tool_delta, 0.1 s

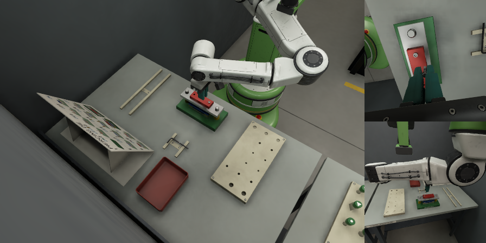R 34 832 647, 0 100 0, -61 0 -79, 9. Base. Camera 993, -5 85 53, 100 6 0

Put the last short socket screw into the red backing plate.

R456488504500500500491 B500500500
